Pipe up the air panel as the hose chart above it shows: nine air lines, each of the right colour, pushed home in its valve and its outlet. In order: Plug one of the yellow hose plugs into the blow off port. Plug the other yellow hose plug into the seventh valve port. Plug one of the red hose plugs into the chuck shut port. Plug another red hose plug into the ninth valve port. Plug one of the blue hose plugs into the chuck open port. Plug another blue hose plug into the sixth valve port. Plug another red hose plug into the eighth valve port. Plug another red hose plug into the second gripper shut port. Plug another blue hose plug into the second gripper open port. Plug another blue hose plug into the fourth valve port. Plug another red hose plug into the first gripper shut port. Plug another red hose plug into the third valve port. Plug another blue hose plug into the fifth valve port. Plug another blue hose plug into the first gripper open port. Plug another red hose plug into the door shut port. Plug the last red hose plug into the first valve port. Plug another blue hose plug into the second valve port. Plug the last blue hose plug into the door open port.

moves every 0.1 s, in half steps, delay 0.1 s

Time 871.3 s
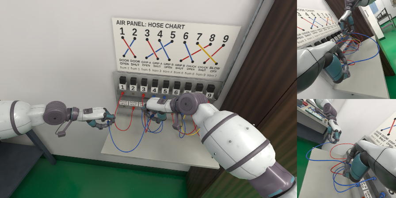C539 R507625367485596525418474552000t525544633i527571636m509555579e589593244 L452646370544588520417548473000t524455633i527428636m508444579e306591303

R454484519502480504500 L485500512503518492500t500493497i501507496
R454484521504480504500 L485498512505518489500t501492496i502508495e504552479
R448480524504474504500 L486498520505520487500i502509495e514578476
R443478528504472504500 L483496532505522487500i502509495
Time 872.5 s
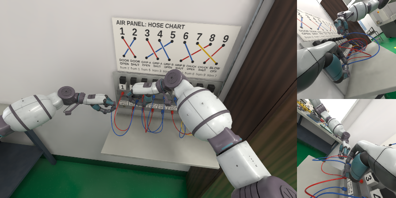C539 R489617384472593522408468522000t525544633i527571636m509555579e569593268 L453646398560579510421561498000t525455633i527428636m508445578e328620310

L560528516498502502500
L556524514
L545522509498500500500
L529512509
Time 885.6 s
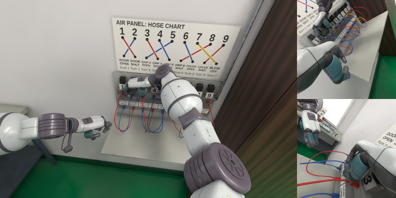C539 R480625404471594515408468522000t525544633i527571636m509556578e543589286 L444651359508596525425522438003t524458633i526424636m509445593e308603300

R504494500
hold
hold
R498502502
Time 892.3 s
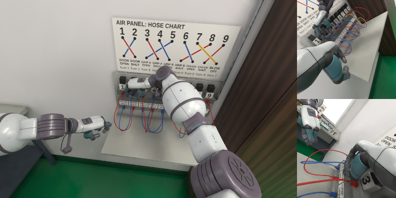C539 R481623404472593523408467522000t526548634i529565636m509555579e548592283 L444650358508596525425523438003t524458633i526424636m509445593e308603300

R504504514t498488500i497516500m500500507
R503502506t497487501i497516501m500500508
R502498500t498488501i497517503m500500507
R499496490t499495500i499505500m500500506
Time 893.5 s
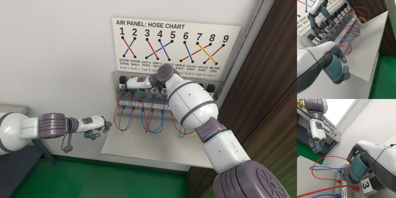C539 R481616391473593524408468523014t524534633i526582635m509555593e562591274 L444651359508596525425522438003t524458633i526424636m509445593e308603300

R498502392498500502500e571514430
R513506402496504502500
R544512423496510500500
R572518442496514498500
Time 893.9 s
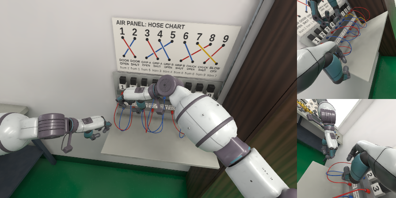C539 R481615369474593524408468524013t524535633i526582635m509555593e577593259 L444651359508596525425523438003t524458633i526424636m509445593e308603300

R594522458498518498500e560502419
R605524464498520498500e555498417
R607524468496522498500e551496418
R607522468496522498500e545496419
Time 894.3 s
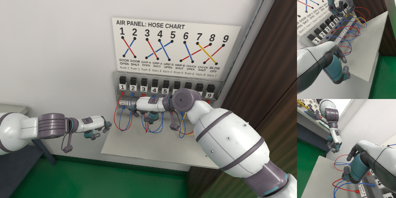C539 R499619359478594526412470536013t524535633i526582635m509555593e590594243 L444651359508596525425523438003t524458633i526424636m509445593e308603300

R607524468498522496500e543494419
R607522468498522496500e539492419
R607526468498522496500e534492422
R607524468498522496500e530492422
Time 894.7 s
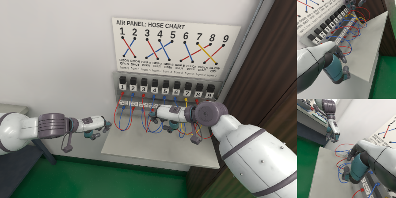C539 R521624352484595527418472550013t524535633i526582635m509555593e599593226 L444651359508596525425523438003t524458633i526424636m509445593e308603300

R607522470498524496500e526490425
R607524470498524496500e524490427
R607524470498522496500e520490429
R607524468498522496500e517492432
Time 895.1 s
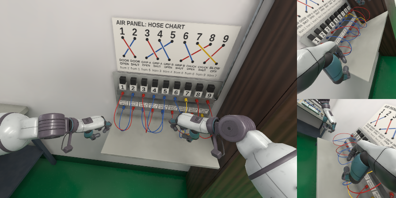C539 R544629346491596528427474564013t524535633i526582635m509555593e604591210 L444651359508596525425523438003t524458633i526424636m509445593e308603300

R603520471498522496500e513490438
R596520473498520496500e510490445
R574516480500516498500e508492459
R549512487500510498500
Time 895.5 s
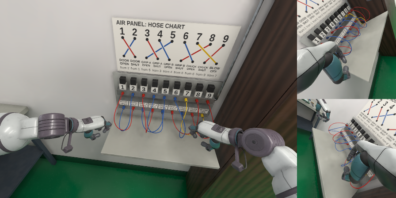C539 R565634340497596527437477574013t524535633i526582635m509555593e607589197 L444651359508596525425522438003t524458633i526424636m509445593e308603299

R521508494
R508500499500502498500
hold
hold
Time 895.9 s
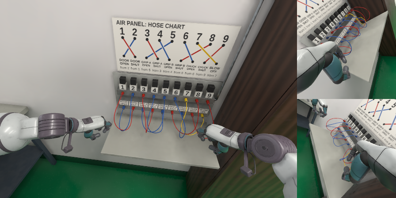C539 R572635338499596528440477577013t524535633i526582635m509555593e608589194 L444651359508596525425522438003t524458633i526424636m509445593e308603300

hold
hold
hold
hold
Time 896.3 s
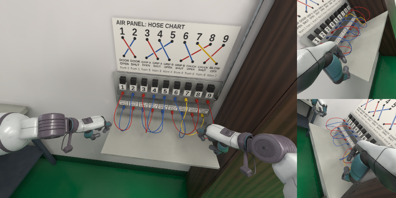C539 R572635338499596528441477577013t524535633i526582635m509555593e608589194 L444651359508596525425522438003t524458633i526424636m509445593e308603300

hold
hold
hold
hold
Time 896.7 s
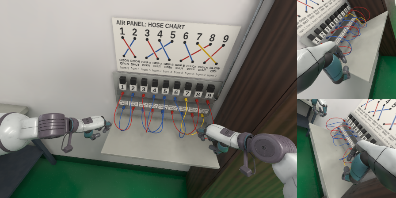C539 R572635338499596527441477577013t524535633i526582635m509555593e608589194 L444651359508596525425522438003t524458633i526424636m509445593e308603300

done
